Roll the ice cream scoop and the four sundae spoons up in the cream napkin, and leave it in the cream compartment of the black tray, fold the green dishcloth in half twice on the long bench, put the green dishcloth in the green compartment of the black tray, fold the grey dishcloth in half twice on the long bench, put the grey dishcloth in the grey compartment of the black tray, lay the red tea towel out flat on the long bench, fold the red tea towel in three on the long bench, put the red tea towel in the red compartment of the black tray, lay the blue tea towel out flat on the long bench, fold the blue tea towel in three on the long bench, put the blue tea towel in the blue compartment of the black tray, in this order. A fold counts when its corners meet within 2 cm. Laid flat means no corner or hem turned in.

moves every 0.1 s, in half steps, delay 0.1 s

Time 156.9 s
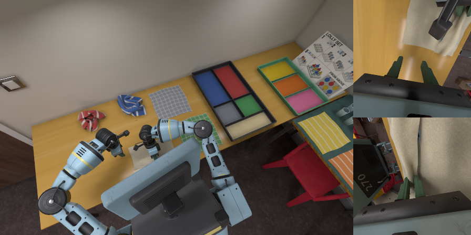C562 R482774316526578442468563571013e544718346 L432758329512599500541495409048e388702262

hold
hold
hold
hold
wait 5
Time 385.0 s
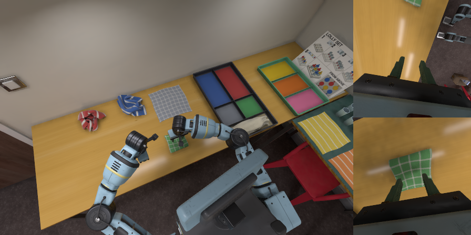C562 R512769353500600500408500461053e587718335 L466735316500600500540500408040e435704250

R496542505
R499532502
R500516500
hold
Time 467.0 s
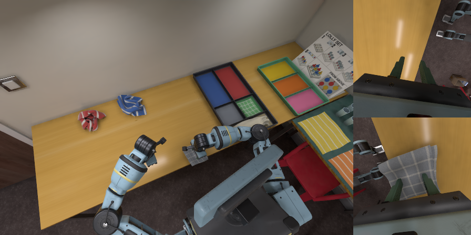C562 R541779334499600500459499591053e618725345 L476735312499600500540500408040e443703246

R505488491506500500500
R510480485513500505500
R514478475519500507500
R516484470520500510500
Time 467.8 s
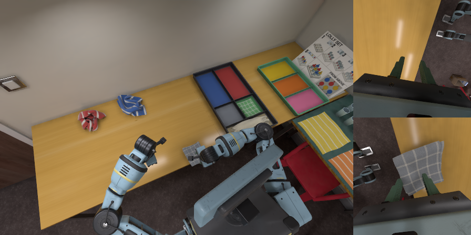C562 R546775325491597522460476589052e621720345 L476735312500600500540500408040e443703246

R501532496524500509500
R495526509525500512500
R491516518527500513500
R490506520524500511500e490496498
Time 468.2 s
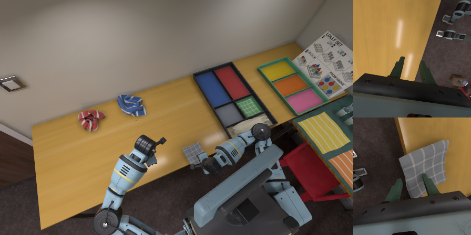C562 R547781324483590540463457582052e619723345 L475735312500600500540500408040e443703246

R492500516517500507497
R495492509
R499486502502500501496
R501482498
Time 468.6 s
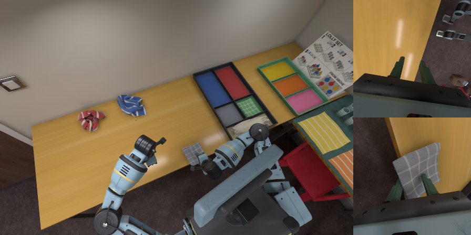C562 R545781327478583551466445576049e617722345 L475735312499600500540500408040e443703246

R501482496500500500496
R501482496
R503482497500500500494
R503490499
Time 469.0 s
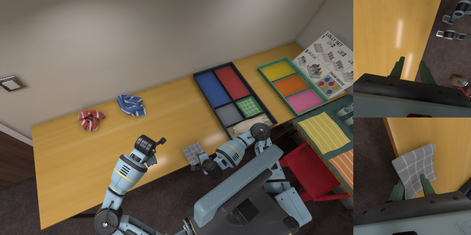C562 R545777326478583551466445576041e618720345 L475735312499600500540500408040e443703246

R501498498500500500494
R501502498
R501504498500500500494
R503504499
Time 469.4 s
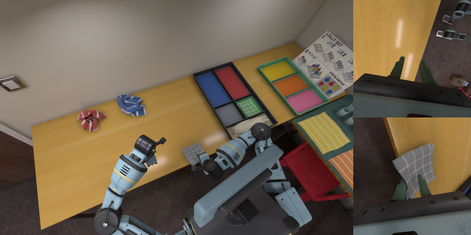C562 R545776326478583551466445576030e618719345 L475735312499600500540500408040e442703246

R503504497500500500494
R503504497
R501504496500500500494
R500504496
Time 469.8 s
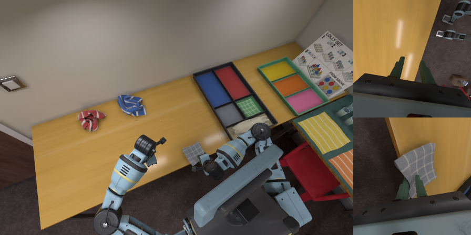C562 R546777325478583551466445576018e618719345 L475735312499600500540500408040e442703246

R500504494500500500496
R502504494
R503504493500500500497
R503504493
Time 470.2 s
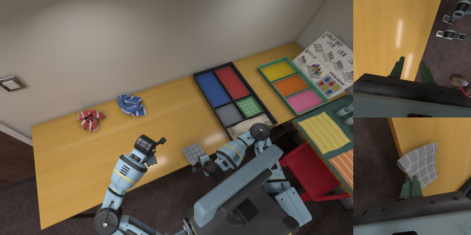C562 R546778324478583551466444576006e617720345 L475735312499600500540500408040e442703246

R502506494
hold
R503504499
hold
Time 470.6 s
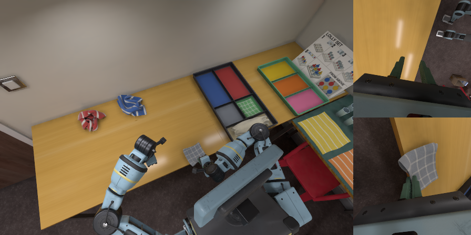C562 R546778323478583551466444576003e617720345 L475735312499600500540500408040e442703246

hold
R499494504
R496482509
R493466517
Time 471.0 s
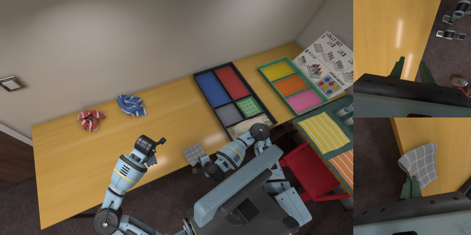C562 R546777324478583551466444576003e617720345 L475735312499600500540500408040e442703246

R492458521
R492454525
R495452528
R500454528498500499500
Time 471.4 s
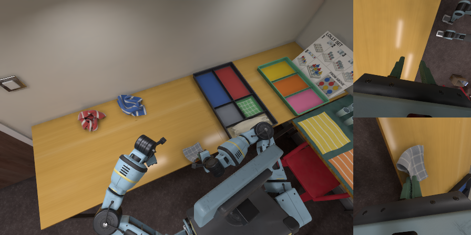C562 R545768328478583551466445576003e620716344 L475735312499600500540500408040e442703246

R504456527496500499500e525472497
R506456528e529474498
R507456531496500499500e527478496
R507458531e523482496
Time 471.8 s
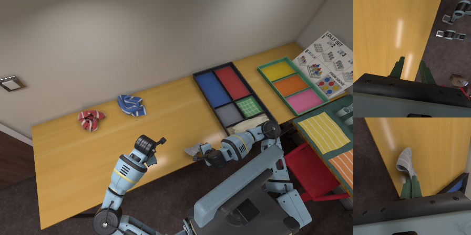C562 R546758335478584549466446577003e625710344 L475735312499600500540500408040e443703246

R507458531496500499500e523482496
R510458530496500499500
R514466529
R516462532496500499500
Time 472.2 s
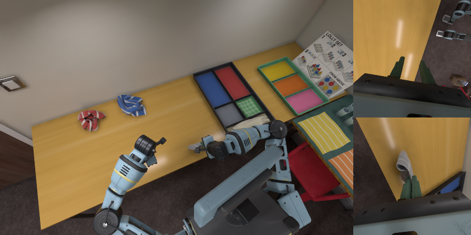C562 R548749341480586546465449579003e631706343 L476735312499600500540500408040e443703246

R517462533494500498500
R523466530
R525468529497500497500
R527470530497500497500
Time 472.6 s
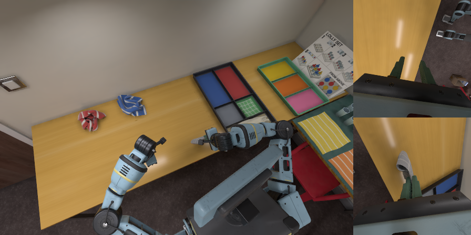C562 R552741348481588544464452580003e636704342 L475735312500600500540500408040e443703246

R529470531496500499500
R530470529496500499500
R531468529496500499500
R530470529494500498500
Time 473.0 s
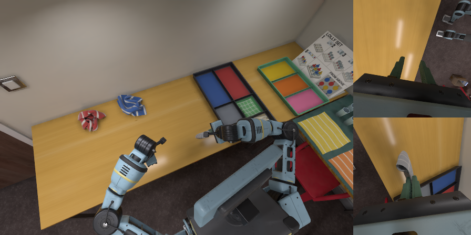C562 R559735354482589541463455581003e642703341 L476735312500600500540500408040e443703246

R529472531
R523476524498502499500
R515482517498500499500
R507492509499500497500
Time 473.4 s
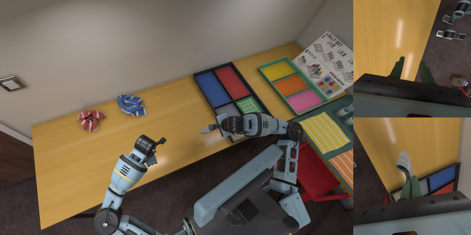C562 R564729360483590539463457583003e647702340 L476735312499600500540500408040e442703246

hold
hold
hold
hold
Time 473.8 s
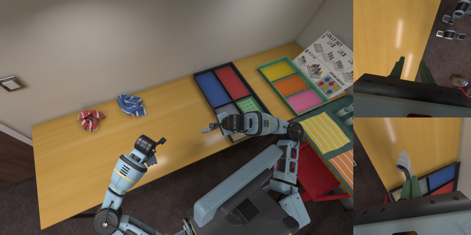C562 R565728361484591539463458583003e647702340 L475735312499600500540500408040e442703246

hold
B501499500
B503496500
B505491500
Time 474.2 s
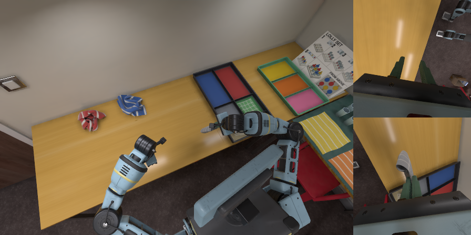C562 R565728361484591539463458583003e647702340 L476735312500600500540500408040e443703246

R501500503 B508485500
B511480500
B514475500
B516472500
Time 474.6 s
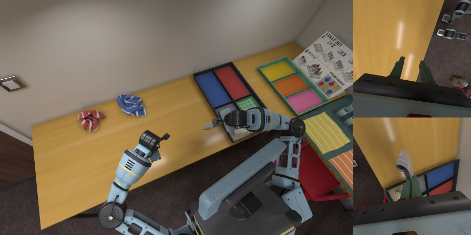C562 R570728367484591539463458583003e651702346 L480735319500600500540500408040e447703252

B517469500
B519466500
B520464500
B520464500
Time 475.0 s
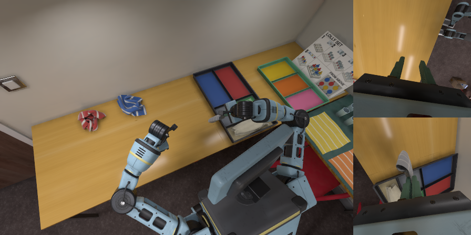C562 R579728380484591539463458583003e660702358 L490735331500600500540500408040e456703264

B520464500
B520465500
B519466500
B518468500
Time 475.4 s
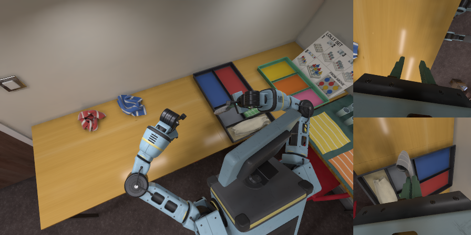C562 R590728395484591539463458583003e671702372 L501735346499600500540500408040e467703278

B516471500
B514474500
B512478500
B510483501
